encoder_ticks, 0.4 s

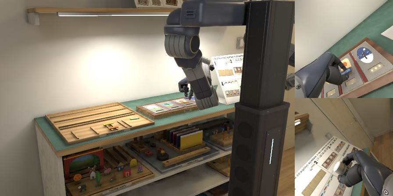R joints -22 -64 55 106 15 17 119, 285 -523 1004, 96 20 -18, 20 -98 0, 32, tips 15 22 124, 23 69 125, 6 70 125, -10 42 57, -22 41 53. L joints -72 40 33 73 -45 -78 40, 462 -152 903, 0 0 -100, -100 -2 0, 2, tips 15 -34 124, 16 -58 126, 6 -44 69, -10 -41 60, -21 -40 55. Torso joints 627. Base. Camera -711 851 1337, 82 -51 -28, -53 -85 -1
1794,1323,2679,3256,2219,2237,3399,32,15,22,124,23,69,125,6,70,125,-10,42,57,-22,41,53,1226,2503,2422,2875,1535,1162,2498,2,15,-34,124,16,-58,126,6,-44,69,-10,-41,60,-21,-40,55,627,0,0,2048

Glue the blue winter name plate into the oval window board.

1795,1324,2678,3256,2218,2237,3398,18,15,29,123,22,65,125,7,66,124,-10,43,57,-21,41,53,1200,2600,2398,2685,1463,1191,2635,0,16,-41,123,17,-52,124,6,-43,69,-10,-41,60,-21,-40,56,628,0,0,2048
